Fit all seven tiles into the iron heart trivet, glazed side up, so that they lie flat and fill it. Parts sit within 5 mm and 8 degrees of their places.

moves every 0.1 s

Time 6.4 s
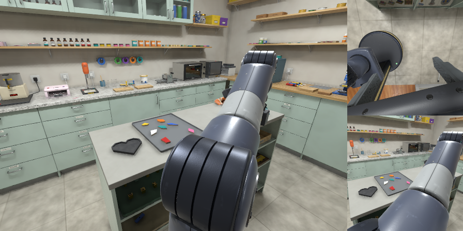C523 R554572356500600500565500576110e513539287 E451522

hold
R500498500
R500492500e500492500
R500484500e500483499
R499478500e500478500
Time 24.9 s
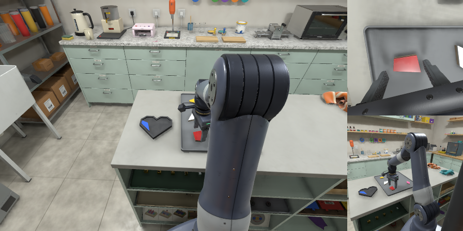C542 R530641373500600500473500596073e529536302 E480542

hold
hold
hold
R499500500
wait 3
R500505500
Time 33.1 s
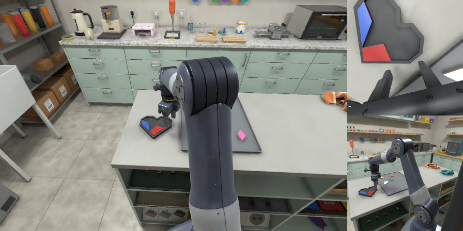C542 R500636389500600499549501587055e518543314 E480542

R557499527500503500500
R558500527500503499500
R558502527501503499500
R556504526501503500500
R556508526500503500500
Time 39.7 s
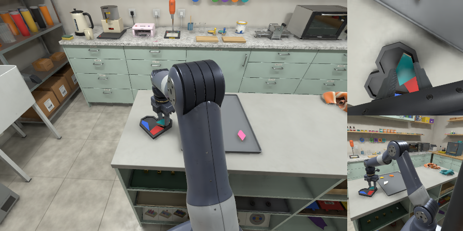C542 R490641390500600500569500428036e513546318 E480542

R501505499
R501505499
R501505499
R502505498
R503503497
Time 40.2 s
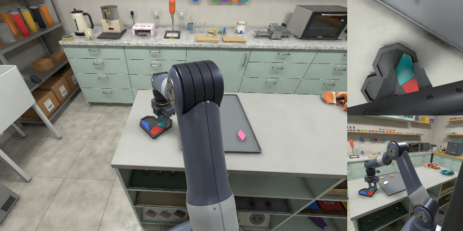C542 R490644390500600500569500428036e512547319 E480542

R502501498
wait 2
R501499499
R501499499500500500514
R501499499501500500507
hold
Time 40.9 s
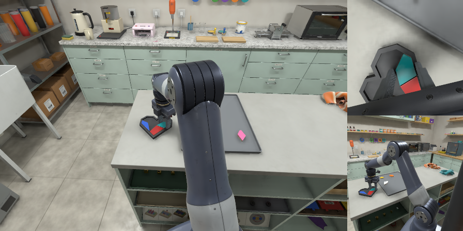C542 R490644390500600500569500428043e513546318 E480542

hold
hold
hold
R500494500
R501488500500501500505
R506486505499506501500
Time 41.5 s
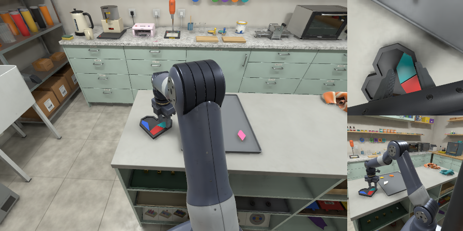C542 R490642390500600500569500428046e513546317 E480542

R512487512499513501500
R519488524499524502500
R526489533499534502500
R531494538499539502500
R532496540500542503503
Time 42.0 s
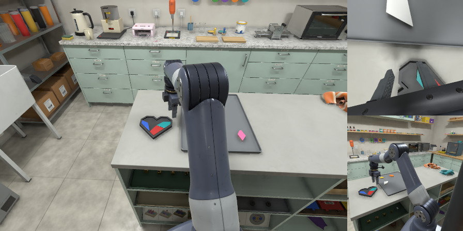C542 R501636404496600499526500403048e518551326 E480542

R532498540500542503500
R534499540500542503500
R534502541501543503500
R533504540502542502500
R533507539502541502500
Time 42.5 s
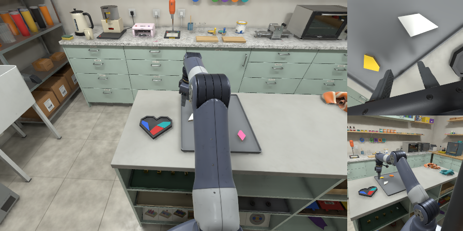C542 R518637426492600504450499414051e526565340 E480542

R531510536502538502500
R524509526502529501500
R515506516502519500500
R506501507502509500500
R502500502
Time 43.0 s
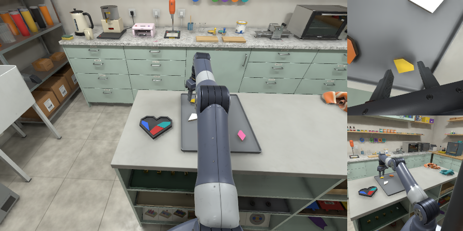C542 R529641439493599510416500446051e531578348 E480542

hold
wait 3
R499499499
hold
hold
hold
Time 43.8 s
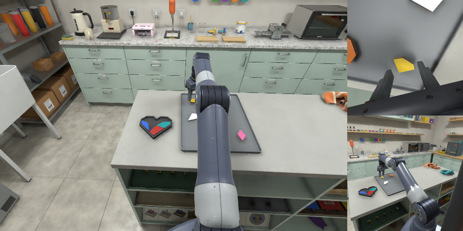C542 R529641439493599511416500446051e531578348 E480542

R500505499
R499511499
R499512499
R500508499
hold
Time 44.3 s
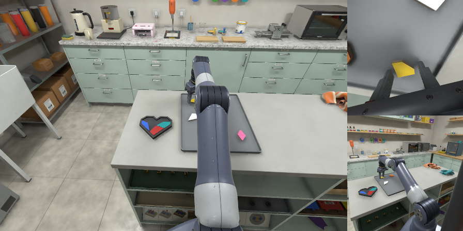C542 R528645439493599511416500446051e530578349 E480542

hold
R500499499
R500499499500500500473
hold
hold
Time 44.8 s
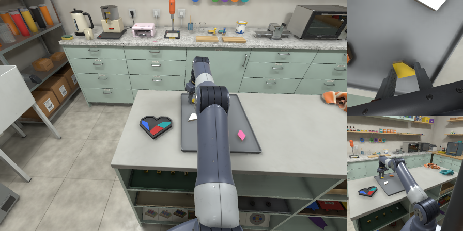C542 R528646439493599511416500446036e530578349 E480542

hold
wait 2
R500497499
R500492499
R500486499
R500482499
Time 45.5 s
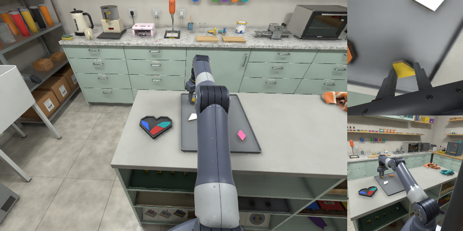C542 R528643439493599511416500446036e530578348 E480542

R500484499
hold
hold
hold
hold
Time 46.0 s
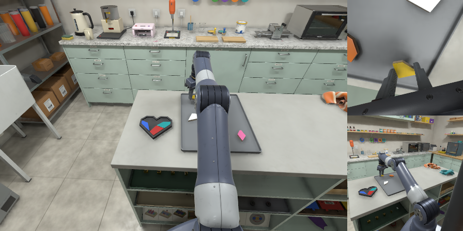C542 R528639439493599511416500446036e530578348 E480542

R497496496500494500500
R493494491500485500500
R487493484500473500500
R482495479500463500500
R478496476500456500500
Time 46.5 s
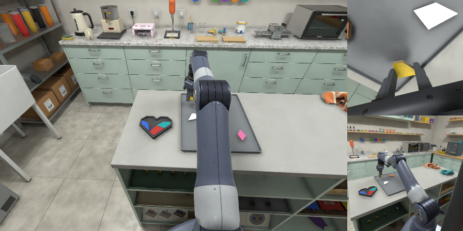C542 R522637432489599507449500414036e529571344 E480542

R478497475500454500500
R477498474500453500500
R477498474500453500500
R478499475499453500500
R478499475499453500500
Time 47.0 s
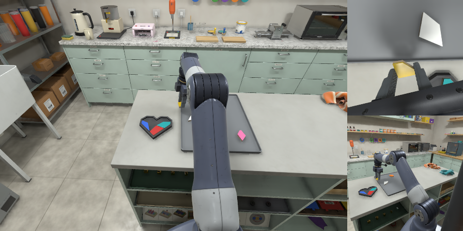C542 R510636418489599496534500406036e524563338 E480542

R478499475500453500500
R478499475500453500500
R478500474500452500500
R478502475499453500500
R479504476499455500500
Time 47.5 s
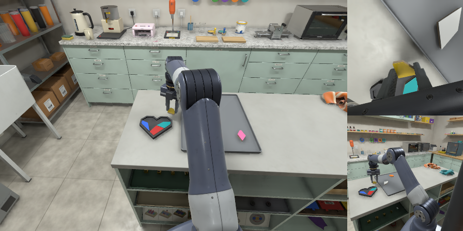C542 R498637405496599488594500467036e517557332 E480542

R480505477500458500500
R485504483500468501500
R491503489500479501500
R497501494500490500500
hold
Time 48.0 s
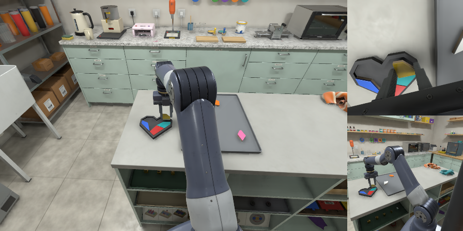C542 R492639399501599488600500509036e512554328 E480542

hold
R500500500
hold
R500502499
R501505499
R501506499
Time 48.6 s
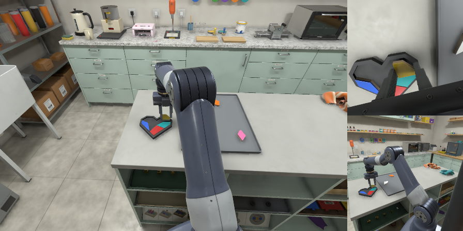C542 R492641399501599488600500508036e512555329 E480542

R501505499
R500502498
R500501497
R500501497
R501503499
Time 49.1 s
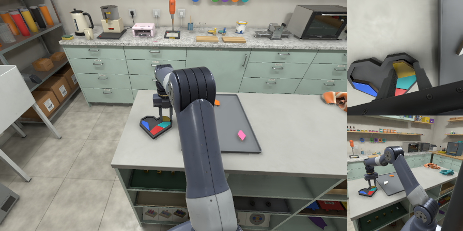C542 R492643398501599488600500508036e512555329 E480542

R502504500
R502504499
hold
R501500499
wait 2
R501500499500500500515
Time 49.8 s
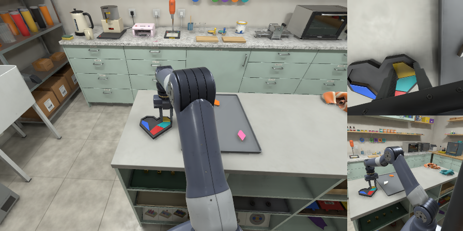C542 R493644398501599488600500508036e512555329 E480542

R501500499500500500506
hold
hold
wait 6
R501493499
R503488499500500500504
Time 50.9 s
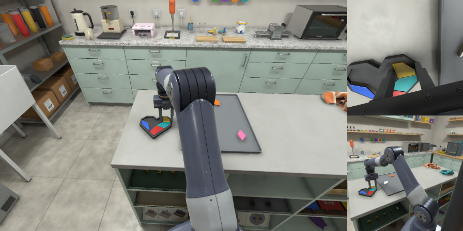C542 R493643398501599487600500508042e512555329 E480542

R510486497500499500500
R519487495501498500500
R535488489502498501500
R550489485502497501500
R558492483502496500500
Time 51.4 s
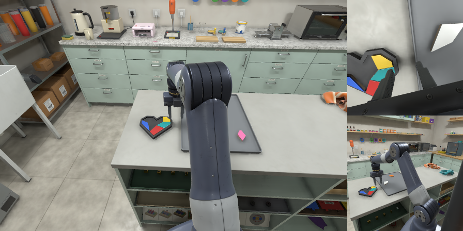C542 R507637394500599490599501512046e520548322 E480542

R560496483502495500500
R561498483502495500500
R562499483503496500500
R561500482503496500500
R562500482502496500500
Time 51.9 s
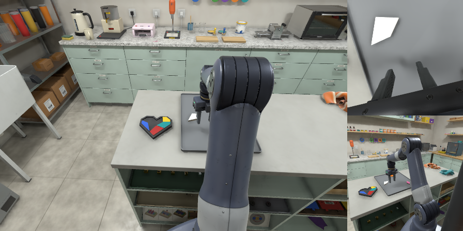C542 R540636386500600495598501520046e533541313 E480542

R562502482502495500500
R561504483502495500500
R559508483502496500500
R554510484502497500500
R541509488502497499500
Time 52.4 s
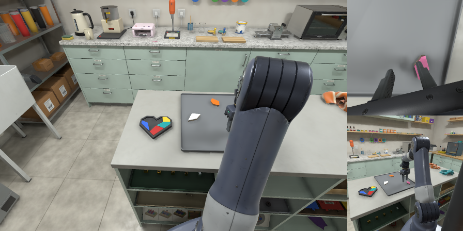C542 R572639377499600498596501528046e545541309 E480542

R526507492501498499500
R511503496
hold
R500499500
hold
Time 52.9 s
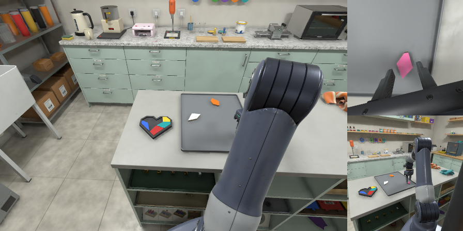C542 R579641375500600499595500530046e547541309 E480542

hold
hold
hold
R499500500
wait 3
R500505499
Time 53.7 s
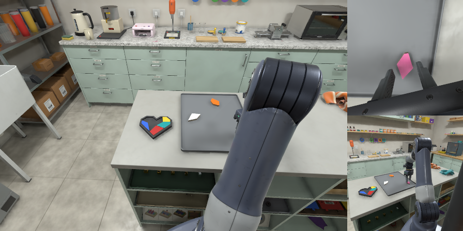C542 R579642375500600499596500530046e547541309 E480542

R500510499
R500511500
R500508500
hold
hold
